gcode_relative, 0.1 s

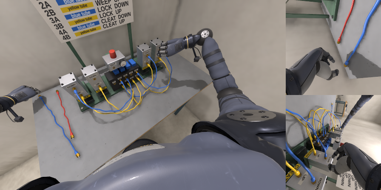R 583 -282 246, 78 37 -50, -43 90 0, 12, tips 15 28 124, 15 66 125, 7 44 75, -10 40 66, -21 39 60. L 663 571 63, 66 38 -64, -50 87 0, 15, tips 15 -26 124, 15 -67 125, 6 -43 74, -10 -40 66, -21 -39 60. Base. Camera 115 -21 600, 50 -16 -85, -30 -95 0

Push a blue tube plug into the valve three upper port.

T1 G91 G1 X0.0 Y0.0 Z0.0 A0.0 B0.0 C0.0 S11.3
T2 G91 G1 X0.8 Y0.7 Z-7.2
